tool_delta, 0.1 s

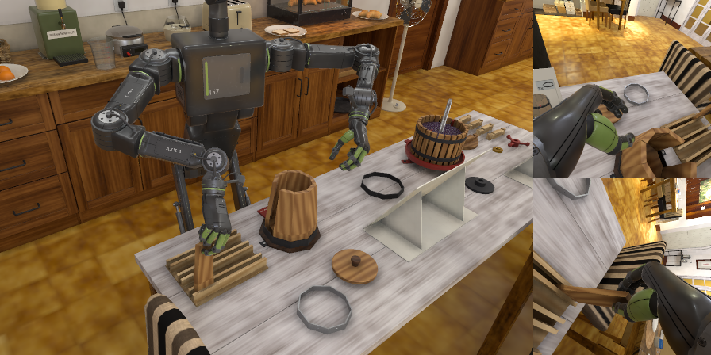R -130 751 798, -48 84 -24, 60 11 -79, 8, tips 16 36 126, 22 60 123, 5 59 121, -10 40 66, -21 39 60. L 244 647 1081, -64 71 -30, -53 -11 84, 35, tips 15 -22 124, 24 -72 125, 6 -71 125, -10 -40 66, -21 -39 60. Base. Camera 1679, 2 55 83, 100 -4 0

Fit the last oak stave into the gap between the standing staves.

R499502498500500500492t500514496i499494498m499495498r500500500l501500500 L500500500500500500499t500500500i500501500m500500500r500500500l500500500 B500500500
